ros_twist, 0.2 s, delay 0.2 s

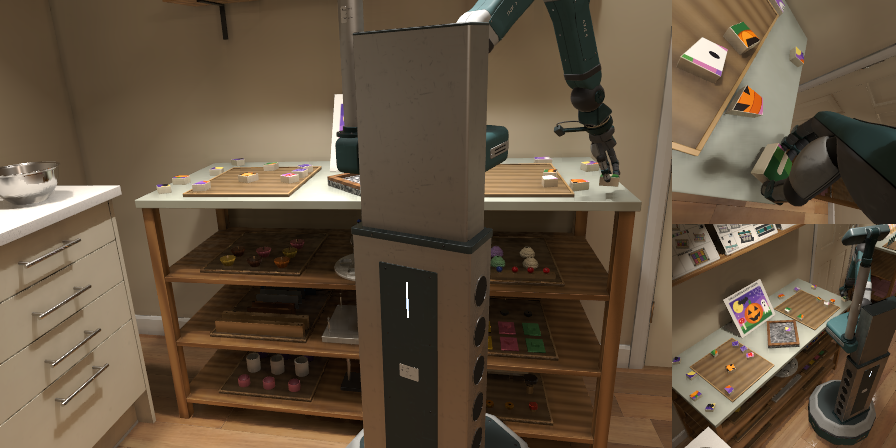R 490 -258 55, -15 -31 -94, 99 -4 -15, 39, tips 15 17 124, 21 71 126, 4 72 125. Base. Camera -1020 -471 402, 76 57 -31, 58 -81 -6

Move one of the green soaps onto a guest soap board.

twist: {linear: {x: -0.050, y: 0.288, z: -0.001}, angular: {x: -0.04, y: 0.03, z: 0.56}}
gripper: {position: 0.025}
thumb: {thumb_x: 0.000, thumb_y: 0.000, thumb_z: 0.000}
index: {index_x: 0.000, index_y: 0.000, index_z: 0.000}
middle: {middle_x: 0.000, middle_y: 0.000, middle_z: 0.000}
cmd_vel: {linear: {x: 0.000, y: 0.000}, angular: {z: 0.00}}
